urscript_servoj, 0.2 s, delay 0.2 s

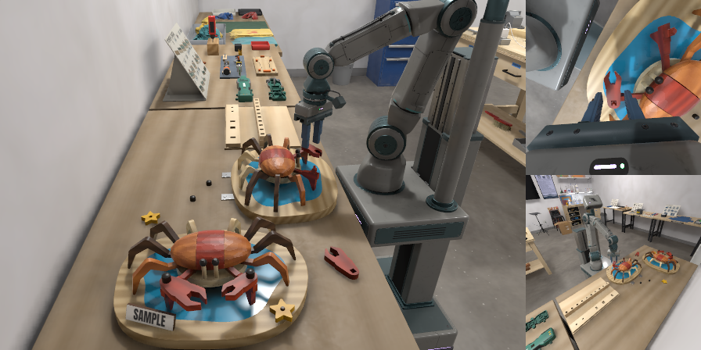R joints 26 -20 30 134 10 63 -128, 315 49 108, 2 -1 -100, 82 58 1, 37. Torso joints 392. Base. Camera 594 1050 593, -12 -86 -50, -99 14 0
servoj([0.4583, -0.3468, 0.5183, 2.3364, 0.1786, 1.0991, -2.2337])
rq_move(168)
set_torso([0.392])
set_base([0.000, 0.000, 0.0000])

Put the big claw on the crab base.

servoj([0.4656, -0.3747, 0.5484, 2.2375, 0.1926, 1.2247, -2.0819])
rq_move(157)
set_base([0.000, 0.000, -0.0002])
